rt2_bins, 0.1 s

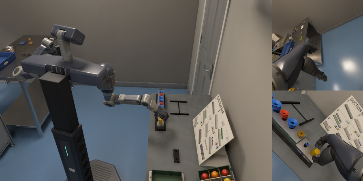R 274 -527 928, 0 -1 -100, 52 -86 1, 34, tips 15 22 124, 24 71 126, 6 71 125, -10 40 66, -21 39 59. L 425 451 1184, 0 -1 -100, -82 -57 0, 96, tips 15 12 123, 21 -106 124, 4 -106 125, -13 -107 122, -28 -104 102. Base. Camera -926 -802 2023, 77 30 -56, 35 -94 -2

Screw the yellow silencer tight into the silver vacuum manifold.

0 128 128 128 127 128 152 165 128 128 128 128 128 128 128 128 128 128 128 128 128 128 128 128 128 128 128 128 128 0 128 128 128 128 128 128 128 128 128 128 128 128 128 128 128 128 128 128
